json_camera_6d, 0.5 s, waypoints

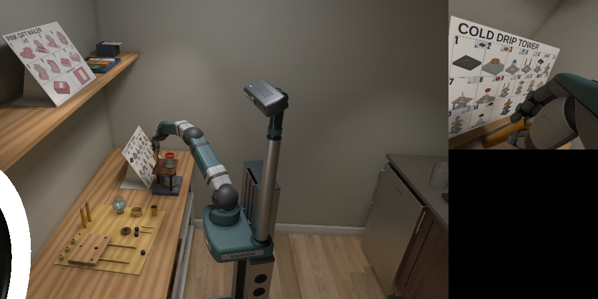R -422 12 2061, -5 88 47, -53 -42 73, 9, tips 14 33 124, 23 56 125, 6 58 125. Base. Camera 1252, 4 -88 -47
{"arm": {"position": [-0.422, 0.012, 2.061], "rotation": [-0.846, 0.211, -0.491, -0.531, -0.422, 0.735], "gripper": 0.009, "thumb": [0.014, 0.033, 0.124], "index": [0.023, 0.056, 0.125], "middle": [0.006, 0.058, 0.125]}, "base": [0.000, 0.000, 0.000]}

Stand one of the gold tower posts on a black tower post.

{"arm": {"position": [-0.422, 0.011, 2.060], "rotation": [-0.841, 0.221, -0.493, -0.539, -0.423, 0.729], "gripper": 0.016, "thumb": [0.014, 0.029, 0.124], "index": [0.024, 0.060, 0.125], "middle": [0.007, 0.063, 0.126]}, "base": [0.000, 0.000, -0.001]}
